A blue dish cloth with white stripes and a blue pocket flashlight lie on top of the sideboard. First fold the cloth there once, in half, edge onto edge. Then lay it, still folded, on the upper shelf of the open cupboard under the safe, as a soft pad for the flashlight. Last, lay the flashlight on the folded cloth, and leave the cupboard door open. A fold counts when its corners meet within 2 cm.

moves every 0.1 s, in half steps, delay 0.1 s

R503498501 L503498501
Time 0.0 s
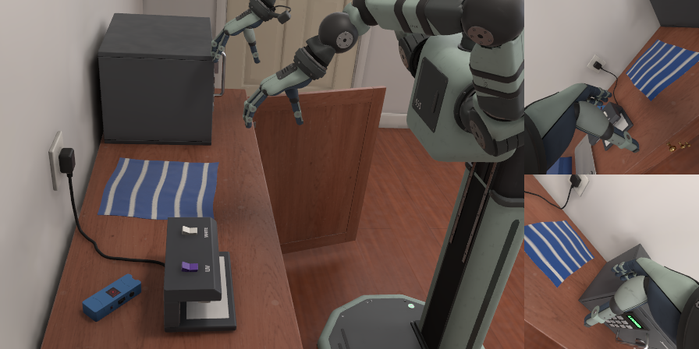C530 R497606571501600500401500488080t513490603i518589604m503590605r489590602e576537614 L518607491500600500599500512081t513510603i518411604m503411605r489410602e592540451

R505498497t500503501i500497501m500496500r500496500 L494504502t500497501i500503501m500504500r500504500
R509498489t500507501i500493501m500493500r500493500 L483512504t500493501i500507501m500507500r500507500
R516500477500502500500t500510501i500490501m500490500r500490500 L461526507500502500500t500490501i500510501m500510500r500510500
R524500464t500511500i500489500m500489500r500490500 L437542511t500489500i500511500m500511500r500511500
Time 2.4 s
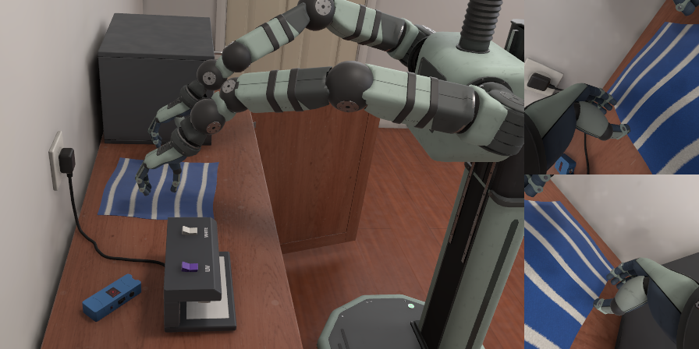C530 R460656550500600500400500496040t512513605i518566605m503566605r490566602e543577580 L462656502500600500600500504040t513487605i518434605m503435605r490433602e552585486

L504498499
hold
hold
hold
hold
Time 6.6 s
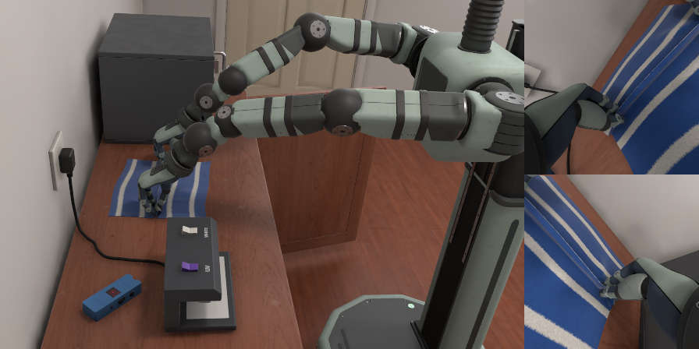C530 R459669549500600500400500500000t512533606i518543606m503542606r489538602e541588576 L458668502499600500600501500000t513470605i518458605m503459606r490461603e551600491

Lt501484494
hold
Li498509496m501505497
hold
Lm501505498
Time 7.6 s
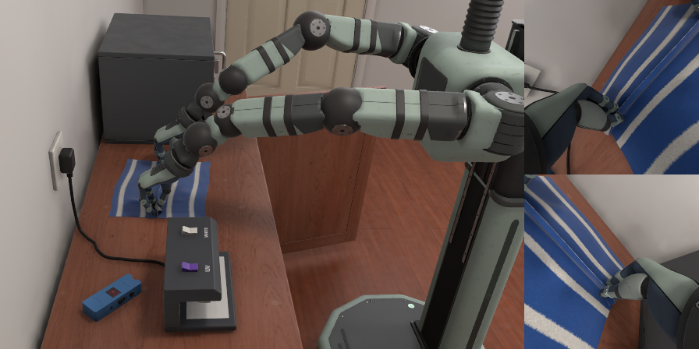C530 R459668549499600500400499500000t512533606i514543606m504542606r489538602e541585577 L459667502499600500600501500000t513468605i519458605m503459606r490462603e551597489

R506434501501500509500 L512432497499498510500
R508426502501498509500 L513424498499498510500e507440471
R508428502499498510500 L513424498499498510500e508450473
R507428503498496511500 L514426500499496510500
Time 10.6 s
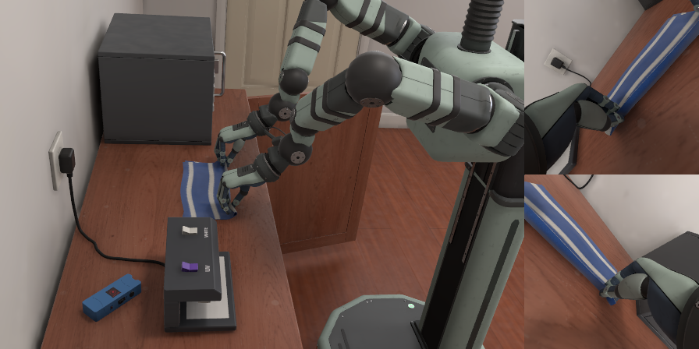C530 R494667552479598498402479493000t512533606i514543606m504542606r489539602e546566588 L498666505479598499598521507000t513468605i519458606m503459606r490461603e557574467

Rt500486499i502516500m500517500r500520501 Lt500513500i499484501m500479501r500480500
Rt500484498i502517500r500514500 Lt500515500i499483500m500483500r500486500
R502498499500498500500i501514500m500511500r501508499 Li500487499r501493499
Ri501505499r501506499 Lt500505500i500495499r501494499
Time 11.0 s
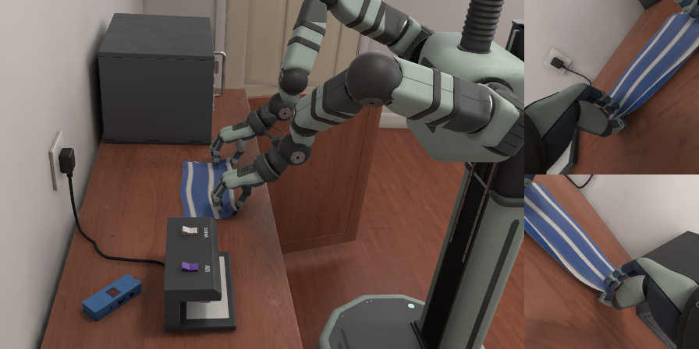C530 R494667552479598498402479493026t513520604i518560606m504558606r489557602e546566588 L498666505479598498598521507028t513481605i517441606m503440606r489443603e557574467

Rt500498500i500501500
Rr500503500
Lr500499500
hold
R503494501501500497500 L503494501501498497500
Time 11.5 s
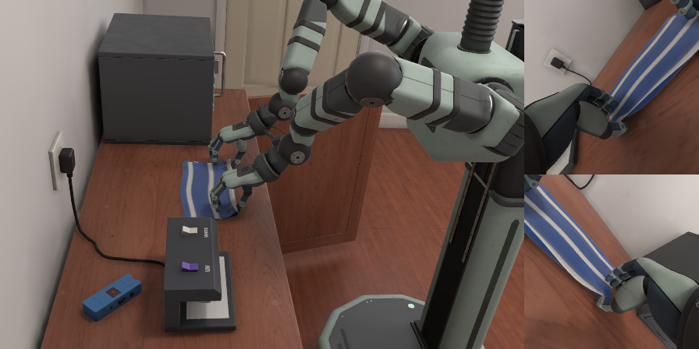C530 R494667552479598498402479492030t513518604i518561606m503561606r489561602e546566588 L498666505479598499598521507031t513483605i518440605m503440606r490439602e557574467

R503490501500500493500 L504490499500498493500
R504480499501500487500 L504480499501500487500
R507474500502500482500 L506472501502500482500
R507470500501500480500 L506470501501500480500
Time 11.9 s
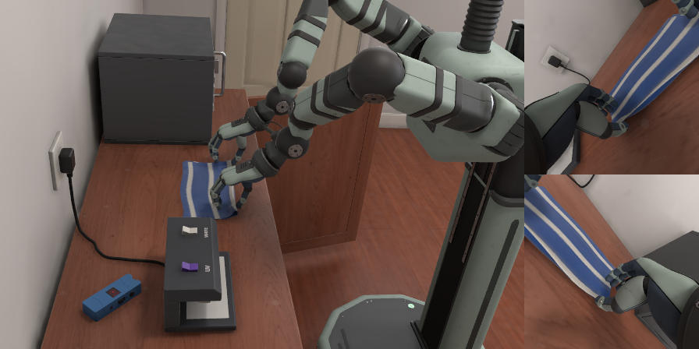C530 R495665552486599499401486492030t513518604i518561606m503561606r489561602e547564589 L499664505486599499599514508031t513483605i518440605m503440606r490439602e558572467

R506472501501500480500 L507472500501500480500
R503478501502500484500 L506478501502500484500
R503486501502500492500 L503486501501500490500
hold
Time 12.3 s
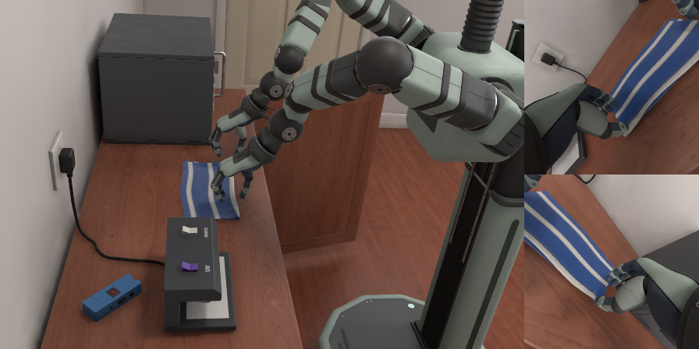C530 R496660553499600500400499492030t513518604i518561606m503561606r489561602e550559592 L500659505500600500600500508031t513483605i518440605m503440606r490439602e560567467

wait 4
L501498502
hold
hold
hold
R503516501e489518502 L504516499
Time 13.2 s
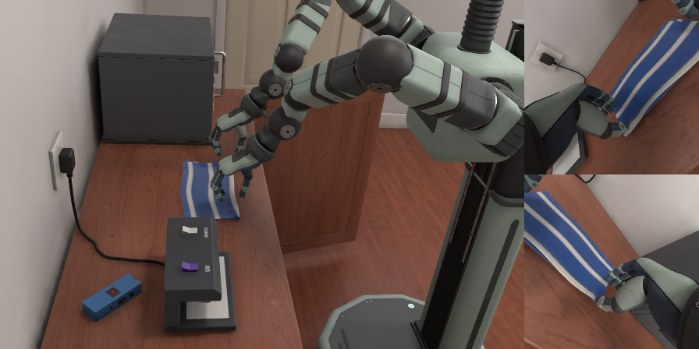C530 R496659553499600500400499492030t513518604i518561606m503561606r489561602e550559592 L500658505500600500600500508031t513483605i518440605m503440606r490439602e560567467

R503532501500498500500 L507534500500498500500
R503540501499496498500 L507542500500496500500
R503538501 L506538501
R503530501500498500500 L506530501
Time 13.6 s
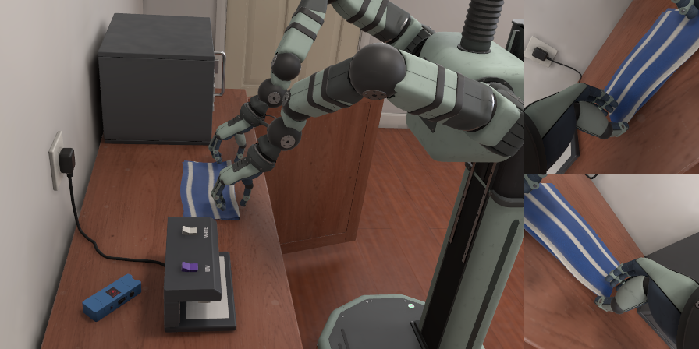C530 R496667553500600499400500490030t513518604i518561606m503561606r489561602e547565592 L501666505500600500600500510031t513483605i518440605m503440606r490439602e558572468

R502520499 L504520499
L503510501
hold
R503506501
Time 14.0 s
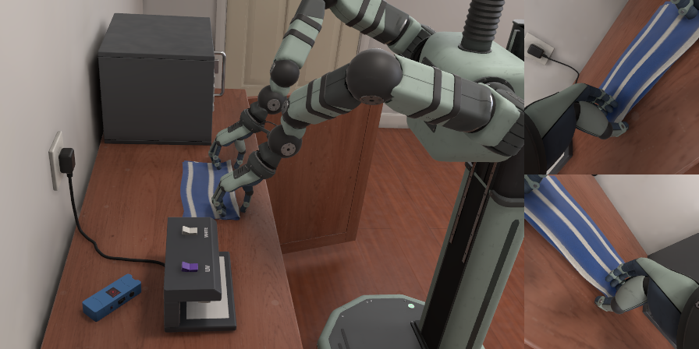C530 R496669553499600499401499490030t513518604i518560605m503561605r489561602e546566591 L501668505499600500600501510030t513483605i518440605m503440605r490439602e557574469

hold
Rt500502500i500498500m500499500r500499500 Lt500498500i500501500m500501500r500501500
Rt500505500i500494500m500495500r500496500 Lt500494500i500504500m500505500r500504500
Rt500505500r500496500 Lr500504500
Rt500505500i500494500m500495500r500495500 Lt500495500i500505500r500504500
Rt500504500i500494500m500495500r500496500 Lt499496500i500505500m500504500r500504500
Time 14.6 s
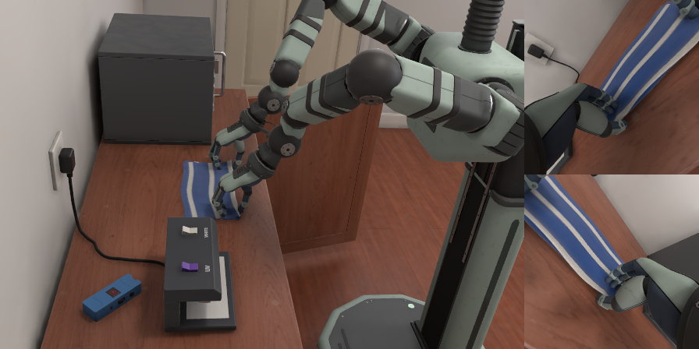C530 R496669552499600499401499490022t513522604i518557606m503557605r489557602e546566591 L500668506499600500600501510022t513478605i518443605m503444605r490443602e557574469

Rt500504500i500494500m500495500r500496500 Lt499496500m500504500r500504500
Rt500504500i500493499m500495500r500496500 Lt500496500i500505500m500504500r500504500
Rt500504500i500493499m500495500r500496500 Lt500495500i500505500m500504500r500504500
Rt500505500i500493499m500495500r500496500 Lt500495500i500505500m500504500r500504500
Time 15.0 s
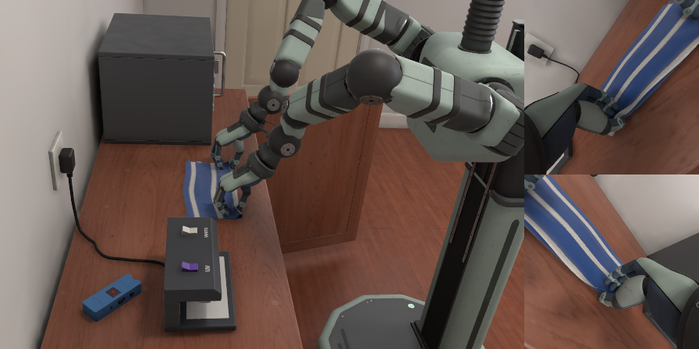C530 R496669552499600499401499490013t513526605i518552606m503552605r489553602e546566591 L501668506499600500600501510014t512474605i517447605m503447605r490447602e557574469

Rt500505500i500494500m500495500r500495500 Lt500495500i500505500m500504500r500504500
Rt500506500i500499500m500495500r500495500 Lt500495500i500505500m500504500r500504500
Rt500506499m500495500r500495500 Lt500495500i500505500m500504500r500504500
Rt500506499m500495500r500495500 Lt500495500i500505500m500504500r500504500
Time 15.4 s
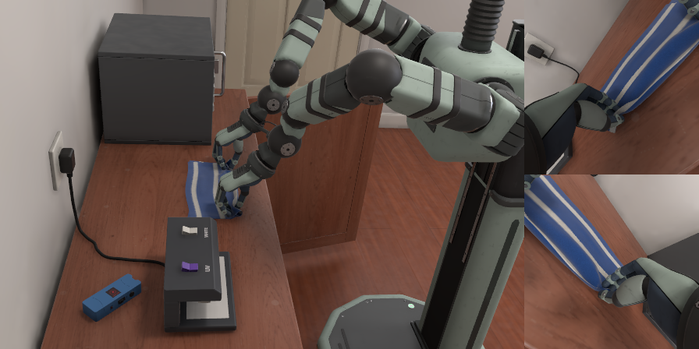C530 R496669552499600499401499490004t513530605i518547606m503546605r489548602e546566591 L501668506499600500600501510004t513468605i517452605m503452605r490451602e557574469

Rt500506500m500495500r500495500 Lt500494499i500506499m500505500r500504500
Rr500495500 Lt500492499i500501499m500505500r500505500
Rt499506500m501500500r500495500 Lt500495499m500506500r500505500
Rt500507499i500498500m501498500 Lt500494498i500504499m501502499r500505500
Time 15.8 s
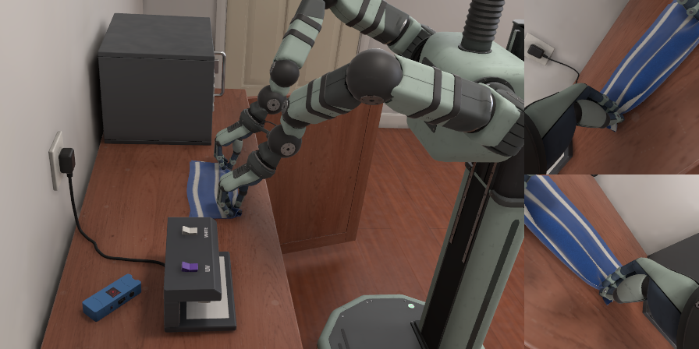C530 R496669552499600499401499490000t513533606i518548606m503543606r489541602e546566591 L501668506499600500600501510000t513467606i518454606m503455606r490457602e557573469

Rt500510497i500495499m501496499 Lt500489496i500508498m501503498r500504500
Rt500516495i499491498m500493498 Lt501484494i499511497m501504497
Rt501518493i499489496m500492497 Lt501482493i499511496
hold
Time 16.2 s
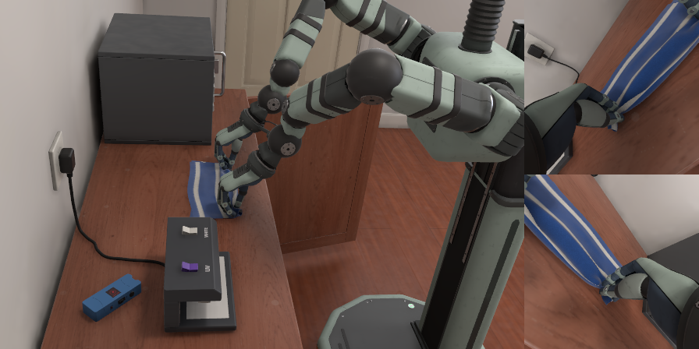C530 R496669552499600500401499490000t513535606i518547606m503542606r489538602e546566591 L501668506499600500600501510000t513467606i518455606m503455606r490461602e557574469

Rt501518493
R504506502 L503506498
R501498502 L502498499
R498490501 L499488498
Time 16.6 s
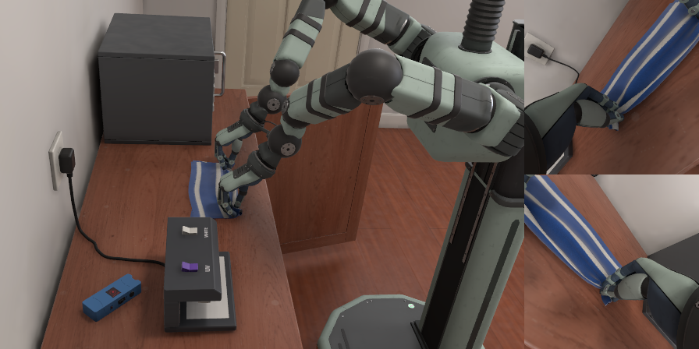C530 R496669552499600500401499489000t513536606i517546606m502541606r489538602e546566591 L501668506500600500600500510000t513466605i518455606m503456605r490462602e557574468

R496476501 L493474497
R494466499 L493466497
R497474499 L497474499
hold
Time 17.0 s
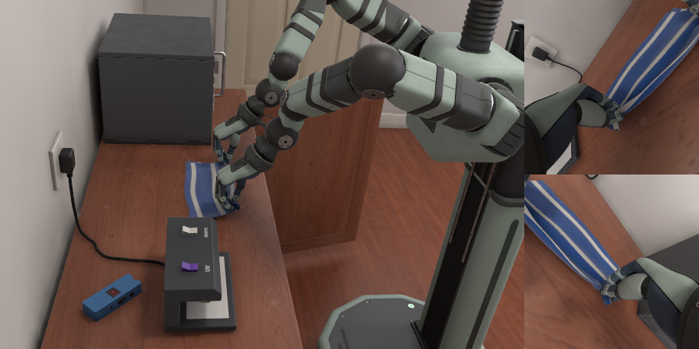C530 R495664552500600500401500489000t513536605i517546606m502541606r489538602e548563592 L499663505500600500600500510000t513466605i519455606m503457605r490462602e558570468

hold
hold
hold
hold
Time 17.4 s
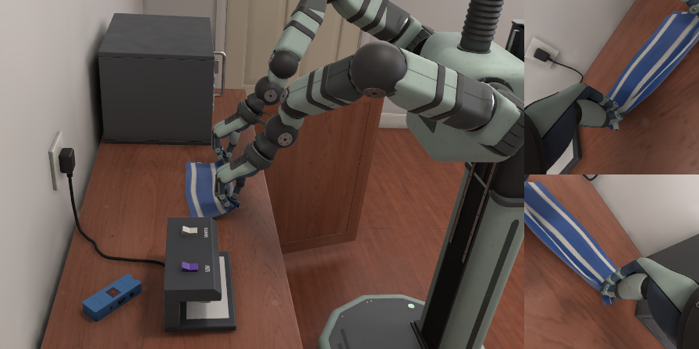C530 R494664552500600500401500489000t513536605i517546606m502541606r489538602e548563592 L499663505500600500600500510000t513466605i519455606m503457605r490462602e558570468

R502486499 L500486500
R497468499 L497472499
R494444499 L493448500
R496426501 L495430503e515470497
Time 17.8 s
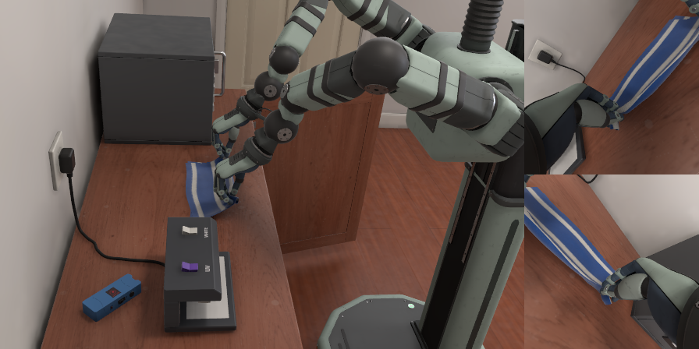C530 R493658552500600500401500489000t513536605i517546606m502541606r489538602e550559593 L498657505500600500600500510000t513466605i519455606m503457605r490462602e560567468

R507418507501502497500 L507422510499498498500
R522422519501502494500 L524426518499498496500
R542432530502500492500 L543434531502500492500
R557442541502498489500 L558442540502500489500
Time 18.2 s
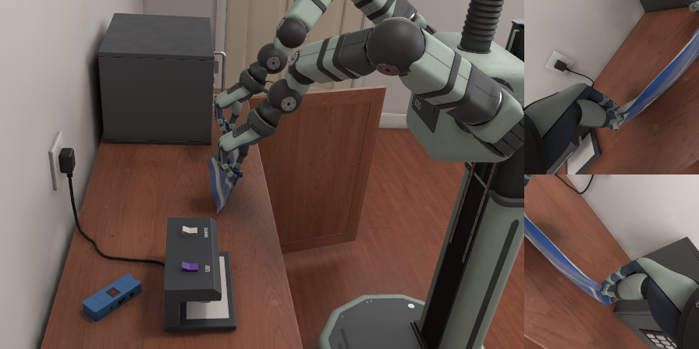C530 R498642556504600500401504490000t513536605i517546606m502541606r489538602e558548598 L502642509503600501599497510000t513466605i519455606m503457605r490462602e565557469

R564454549501500487500e543468558 L564454549501500487500
R565466557502500484500 L567466556502500484500
R562482564502500482500 L563480566504498481500
R560494571503500479500 L560492571505498479500
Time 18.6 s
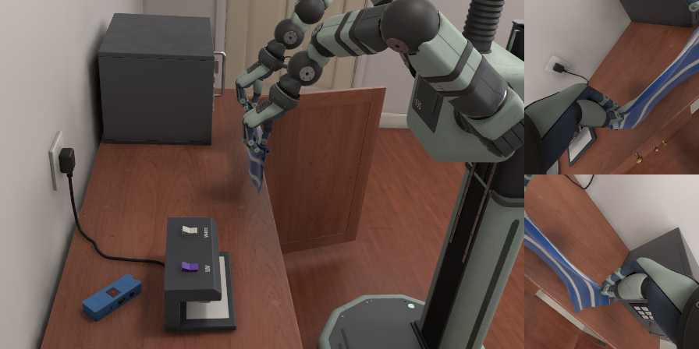C530 R510634566512599501401512490000t513536605i517546606m502541606r489538602e566543608 L515635519512599502599488510000t513466605i519455606m503457605r490462602e568552472

R559500574504500478500 L559500574504498478500
R559500574504500478500 L559502574504498478500
R561500572504500478500 L562502574507498478500e489510541
R560502571504500478500 L561500572507498478500e488512539
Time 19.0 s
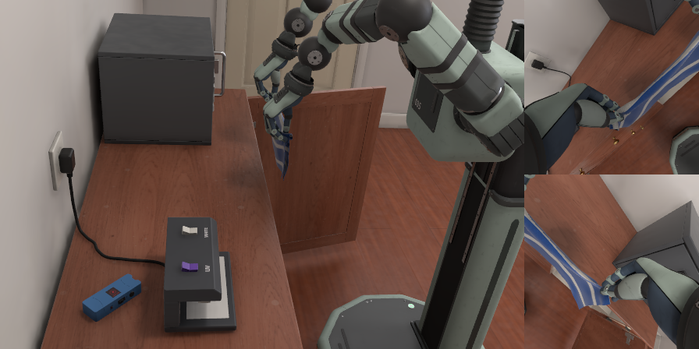C530 R523634582528596504405528490000t513536605i517546606m502541606r489538602e575542621 L528634535528596506595472511000t513466605i519455606m503457605r490462602e568550482

R556502569504500478500t501517494 L557500567505498479500
R552502564504500481500 L551502562505500482500
R538500546503500486500 L540502545504500488500
R523498528502500492500 L526500528503500491500
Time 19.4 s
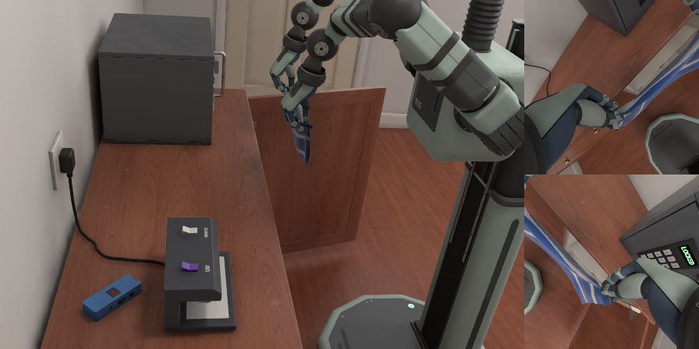C530 R534635597542591506410542491000t513537605i517546606m502541606r489538602e583543631 L540635550541591510590458511000t513466605i519455606m503457605r490462602e566552491

R512498511 L512500511
R506500501501500497500
hold
hold
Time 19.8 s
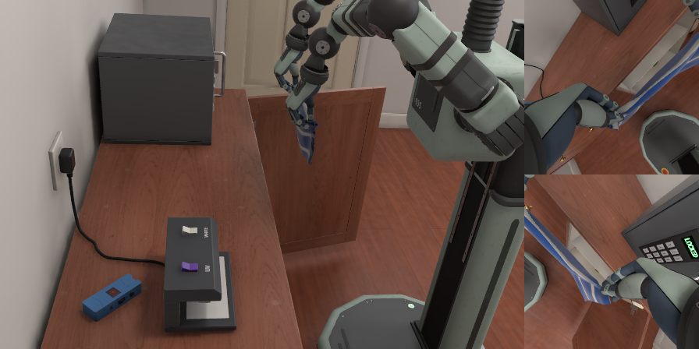C530 R536635599545589506411545491000t513537605i517546606m502541606r489538602e585543633 L542635552544589511589455510000t513466605i519455606m503457605r490462602e566553493

hold
hold
R502498496 L502498496
hold
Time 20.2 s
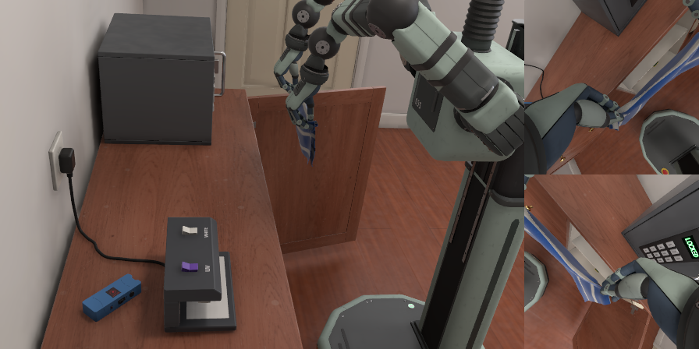C530 R536635599545589506411545491000t513537605i517546606m502541606r489538602e585543633 L542635552544589511589455510000t513466605i519455606m503457605r490462602e566553493

hold
hold
hold
hold
hold
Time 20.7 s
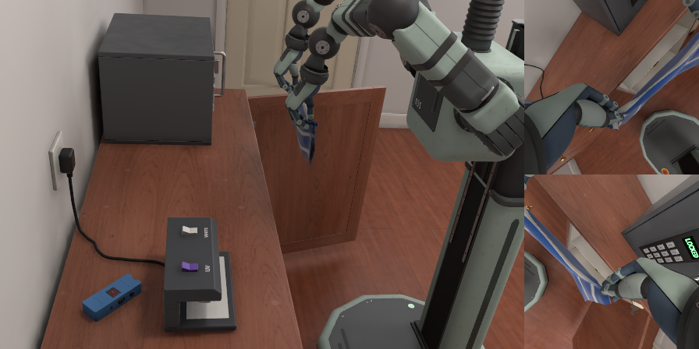C530 R536635599545589506411545491000t513537605i517546606m502541606r489538602e585543633 L542635552544589511589455510000t513466605i519455606m503457605r490462602e566553493

L503500498
R502504499e497512502 L503504498e498510501
R502510499e497518502 L503512498e500516500
R502518499e497522499 L502518499e500522500
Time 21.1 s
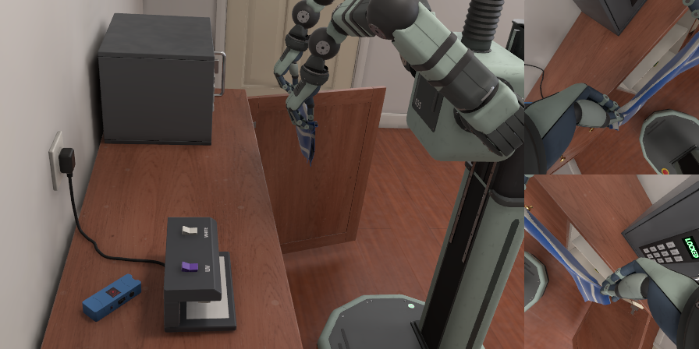C530 R536636599545589506411545491000t513537605i517546606m502541606r489538602e585545634 L542636552544589511589455510000t513466605i519455606m503457605r490462602e566554493

R502524499e496526498 L501524497e498526501
R503530498e497534499 L502530499e498534501
R503536498e497540499 L503536498e498540501
R503542498e496544498 L503542498e498544501
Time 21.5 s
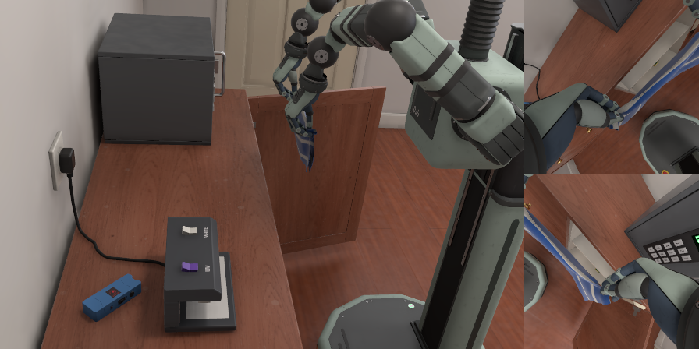C530 R536642599545589506411545491000t513537605i517546606m502541606r489538602e585552634 L542642552544589511589455510000t513466605i519455606m503457605r490462602e566561493

R502546499e493544497 L502548499e497546502
R502548499e492544498 L502548499e497546502
R502544499e494544499 L502544499e498544501
R503542498e497544499 L503542498e498544501
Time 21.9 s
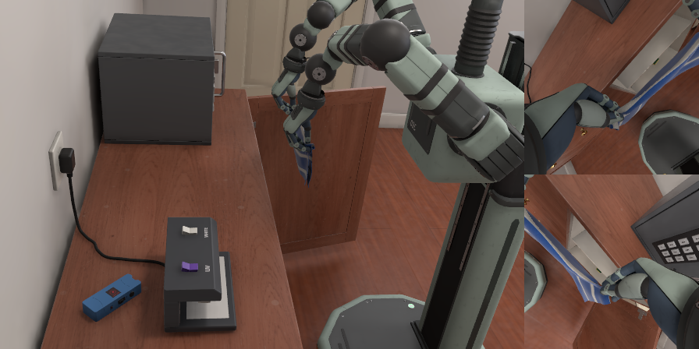C530 R536652599545589506411545491000t513537605i517546606m502541606r489538602e584561634 L542652552544589511589455510000t513466605i519455606m503457605r490462602e566571493

R503540498e497544499 L503542498e500544500
R503538498e497542499 L502540499e500542500
R502540499e496542498 L502540499e498542501
R502538499e497540499 L502538499e500542500
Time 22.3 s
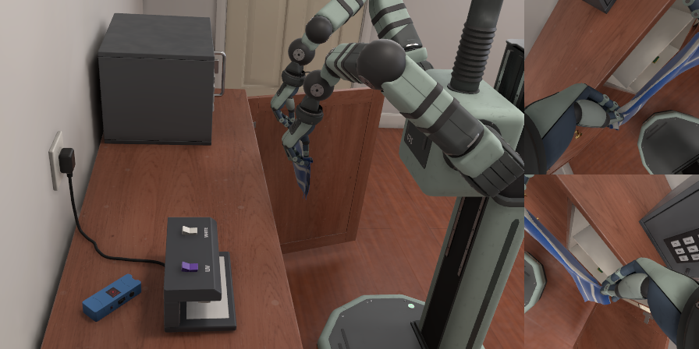C530 R536660599545589506411545491000t513537605i517546606m502541606r489538602e584568634 L542660552544589511589455510000t513466605i519455606m503457605r490462602e566578493

R502540499e496542498 L502540499e500542500
R502538499e499542498 L502538499e500542500
R502540499e497542499 L503540498e500542500
R502540499e497542499 L503540498e500542500
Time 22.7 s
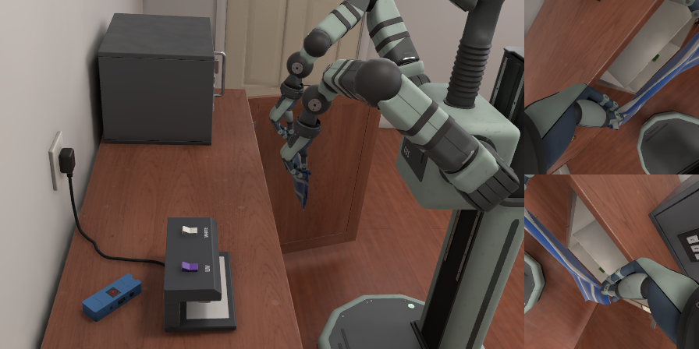C530 R536669599545589506411545491000t513537605i517546606m502541606r489538602e584577634 L542669552544589511589455510000t513466605i519455606m503457605r490462602e566587493

R503538498e497542499 L502538499e500542500
R503538498e499542498 L502538499e500542500
R502540499e497544499 L502542499e498544501
R502540499e496542498 L502542499e498544501
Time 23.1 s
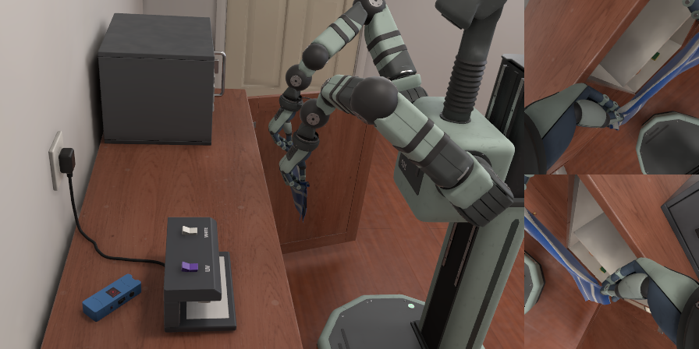C530 R537678599545589506411545491000t513537605i517546606m502541606r489538602e584586634 L542678552544589511589455510000t513466605i519455606m503457605r490462602e566595493

R502540499e496542498 L502540499e498542501
R502538499e497542499 L502538499e500540500
R502538499e497542499 L503538498e500542500
R502538499e499542498 L502538499e500542500
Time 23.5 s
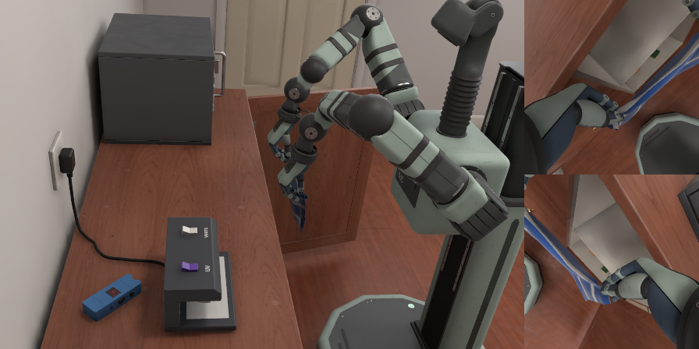C530 R536687599545589506411545491000t513537605i517546606m502541606r489538602e584595634 L542687552544589511589455510000t513466605i519455606m503457605r490462602e566604493

R502542499e496542498 L502542499e498544501
R502540499e496542498 L502542499e498542501
R502540499e497542499 L502540499e500542500
R502540499e497544499 L502540499e500542500
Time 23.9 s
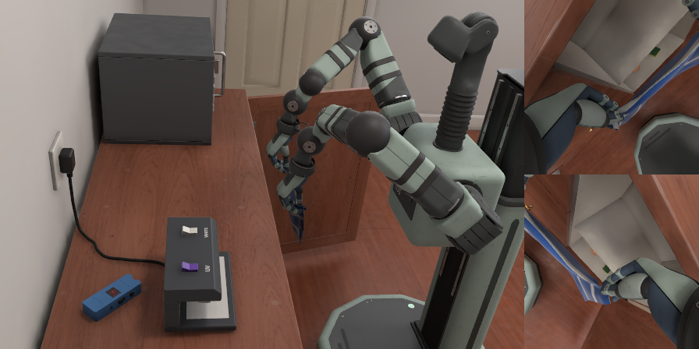C530 R536697599545589506411545491000t513537605i517546606m502541606r489538602e584606634 L542697552544589511589455510000t513466605i519455606m503457605r490462602e566615493

R503540498e497542499 L502540499e500542500
R503536498e499540498 L502538499e500540500
R502536499e499540498 L502538499e500542500
R502540499e497542499 L502540499e500544500
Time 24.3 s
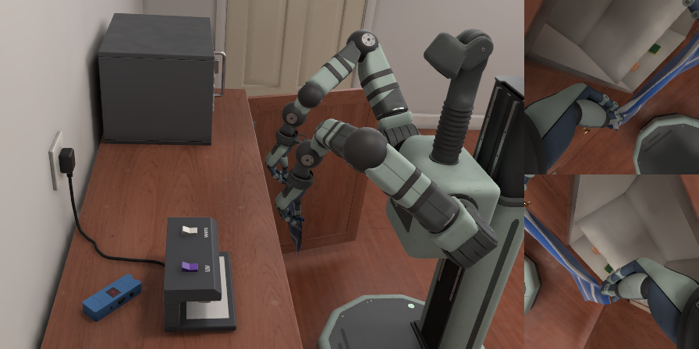C530 R537704599545589506411545491000t513537605i517546606m502541606r489538602e584612634 L542705552544589511589455510000t513466605i519455606m503457605r490462602e566622493

R502542499e497544499 L501540497e500544500
R502542499e497544499 L501542497e500544500
R502540499e497544499 L502540499e500544500
R502540499e497542499 L502540499e498544501
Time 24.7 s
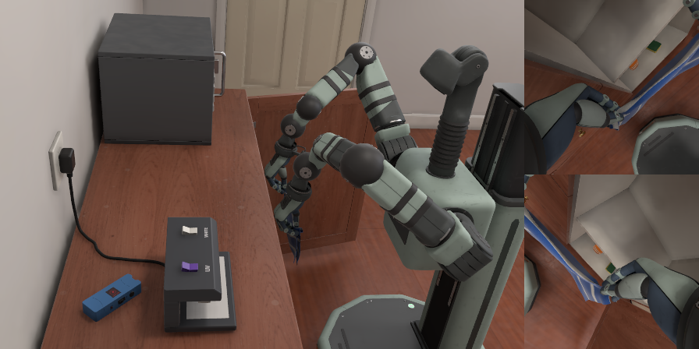C530 R537715599545589506411545491000t513537605i517546606m502541606r489538602e584624634 L542715552544589511589455510000t513466605i519455606m503457605r490462602e566633493

R502538499e497542499 L502540499e498542501
R502538499e497540499 L502540499e498542501
R502540499e497542499 L503540498e500542500
R502538499e499542498 L502538499e500542500
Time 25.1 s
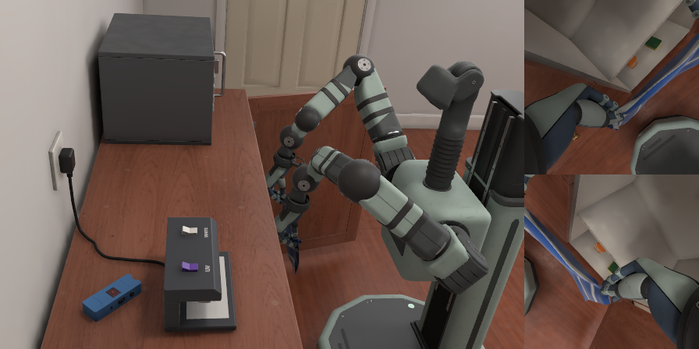C530 R537722599545589506411545491000t513537605i517546606m502541606r489538602e584630634 L542722552544589511589455510000t513466605i519455606m503457605r490462602e566640493

R502538499e499542498 L502536499e501542502
R502534499e502540499 L502534499e503540501
R502528499e503538498 L502530499e503536501
R500520500e502528499 L502522499e503528501
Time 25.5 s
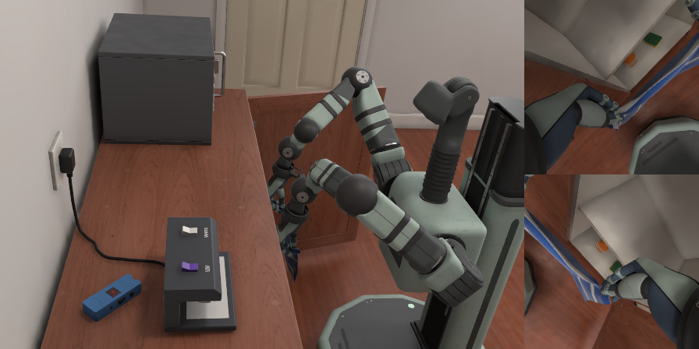C530 R537731599545589506411545491000t513537605i517546606m502541606r489538602e585641634 L542732552544589511589455510000t513466605i519455606m503457605r490462602e566650493

R500516500e499520498 L502516499e500520500
R502510499e497510499 L502510499
Re496504501
L502500499
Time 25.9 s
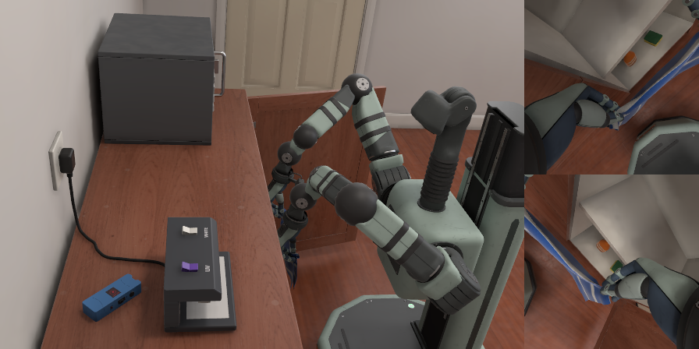C530 R536734599545589506411545491000t513537605i517546606m502541606r489538602e585643633 L542734552544589511589455510000t513466605i519455606m503457605r490462602e566653493

hold
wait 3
R502498499
Re503506498 L502498499e503506501
Re508512497 Le506510498
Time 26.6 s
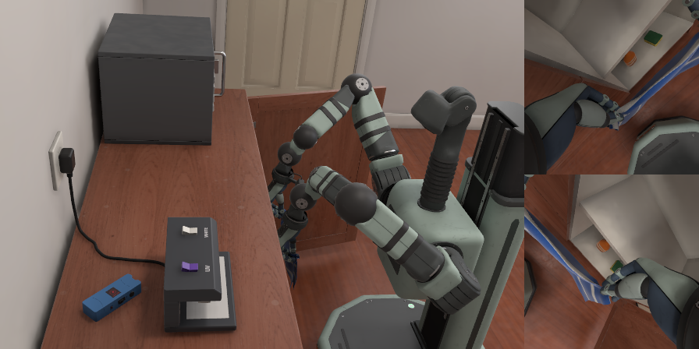C530 R537734599545589506411545491000t513537605i517546606m502541606r489538602e585644634 L542735552544589511589455510000t513466605i519455606m503457605r490462602e566653493

R500496500e512516497 Le509514499
Re514520496 Le512516499
Re516524494 Le513518501
Re516526494 Le514520500
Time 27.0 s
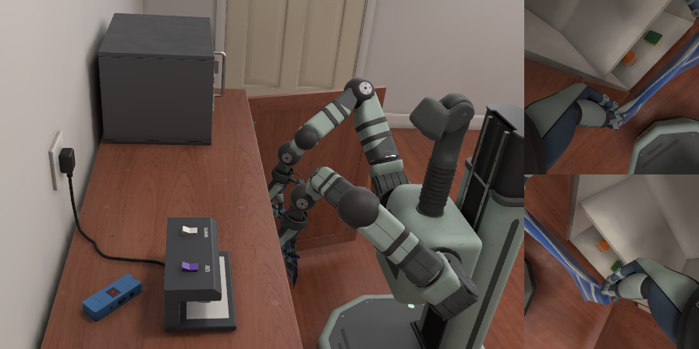C530 R536734599545589506411545491000t513537605i517546606m502541606r489538602e588647633 L542735552544589511589455510000t513466605i519455606m503457605r490462602e568655493

Re516528494 Le514522500
Re513536501 Le516524502
R502498499e506546508 Le517524503
Re501548512 L500498500e517524503
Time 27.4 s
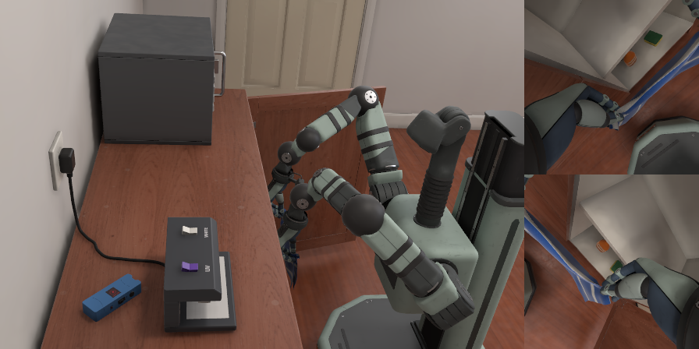C530 R536734599544589506411545491000t513537605i517546606m502541606r489538602e592656633 L542734552544589511589455510000t513466605i519455606m503457605r490462602e572661493

R502500499e498544508 Le515522504
Re498536504 L502500499e513520505
Re498528501 Le511518505
Re498522501 Le508514504
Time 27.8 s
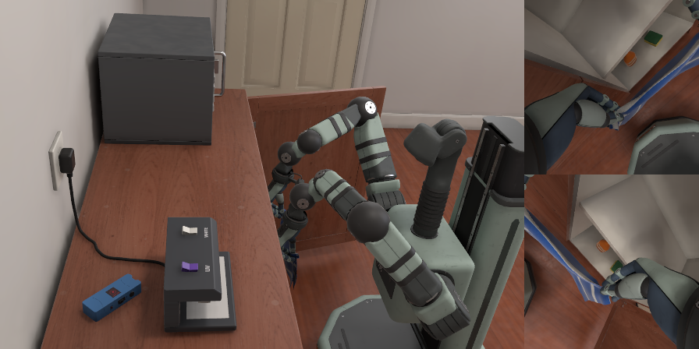C530 R536734599544589506411545491000t513537605i517546606m502541606r489538602e592664635 L542734552544589511589455510000t513466605i519455606m503457605r490462602e575665493

R502500499
hold
hold
L502502499
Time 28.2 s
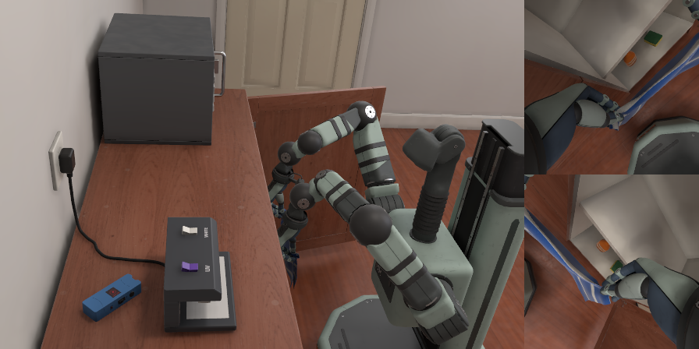C530 R537734599544589506411545491000t513537605i517546606m502541606r489538602e592665635 L542734552544589511589455510000t513466605i519455606m503457605r490462602e576666493

hold
hold
R488494508499500503500e492512506 L488494508502502503500
R473486521499500506500e488520511 L473488521506508506500
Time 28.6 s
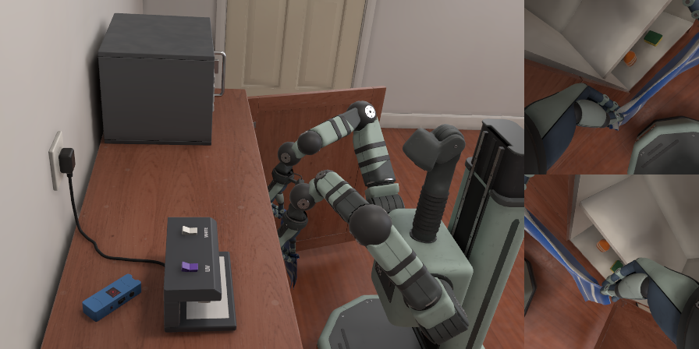C530 R536734599544589506411545491000t513537605i517546606m502541606r489538602e591666635 L542734552544589511589455510000t513466605i519455606m503457605r490462602e576666494

R454478538497502509500e488516511 L452480537509514511500
R440472547497502514500 L437472547512518514500
R436472548497502517500 L434472549512520518500
R441476542497500521500 L439478541510516522500
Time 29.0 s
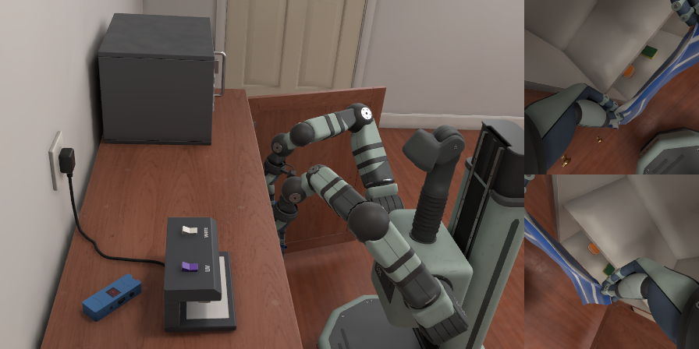C530 R527730606538592504408539491000t513537605i517546606m502541606r489538602e590668637 L532730560539591512592461499000t513466605i519455606m503457605r490462602e576668499

R451484528497500528500e501528531 L449486525507510529500
R461492514496500534500e504544545 L462492511505504533500
R467498505496500537500e506552549 L467496505505500535500
R468498502496500537500e505554547 L469498504503498537500
